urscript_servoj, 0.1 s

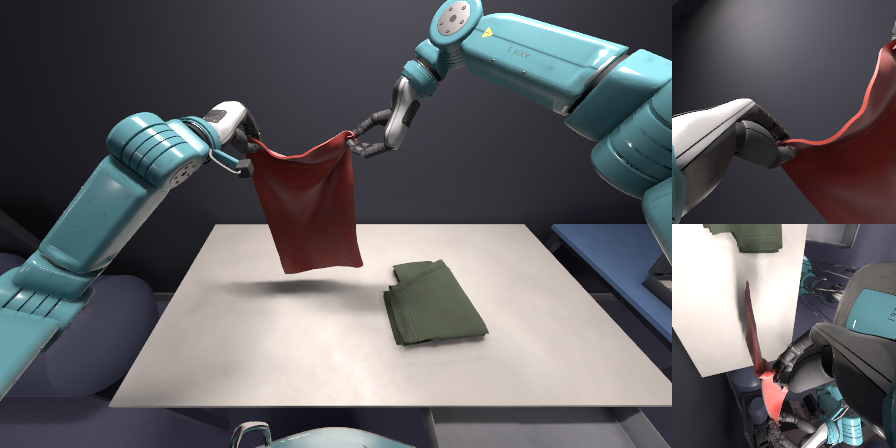R joints 108 21 -91 57 -48 81 -2, 568 -40 1395, 44 80 -42, -64 -5 -77, 0, tips 12 40 124, 21 53 125, 4 55 125. L joints 57 37 -37 120 17 -74 48, 567 173 1388, 67 -12 -74, -74 5 -67, 1, tips 16 -41 123, 20 -56 126, 4 -56 125. Torso joints 514. Base. Head 0 42. Camera 103 0 1578, 74 0 -67, 0 -100 0
servoj([1.8866, 0.3659, -1.5958, 0.9964, -0.8451, 1.4130, -0.0305]) # right
rq_move(255) # right
set_thumb([0.012, 0.040, 0.124]) # right
set_index([0.021, 0.053, 0.125]) # right
set_middle([0.004, 0.055, 0.125]) # right
servoj([0.9920, 0.6459, -0.6485, 2.1007, 0.2885, -1.2851, 0.8331]) # left
rq_move(254) # left
set_thumb([0.016, -0.041, 0.123]) # left
set_index([0.020, -0.056, 0.126]) # left
set_middle([0.004, -0.056, 0.125]) # left
set_torso([0.514])
set_base([0.000, 0.000, 0.0000])
set_head([0.0011, 0.7344])

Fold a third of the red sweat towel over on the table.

servoj([1.8796, 0.3647, -1.5978, 0.9986, -0.8499, 1.3870, -0.0117]) # right
set_thumb([0.017, 0.059, 0.116]) # right
set_index([0.020, 0.042, 0.120]) # right
set_middle([0.005, 0.048, 0.122]) # right
servoj([1.0021, 0.6302, -0.6766, 2.0935, 0.2065, -1.2934, 0.8258]) # left
set_thumb([0.017, -0.056, 0.117]) # left
set_index([0.020, -0.043, 0.120]) # left
set_middle([0.004, -0.051, 0.123]) # left
set_base([0.000, 0.000, 0.0005])
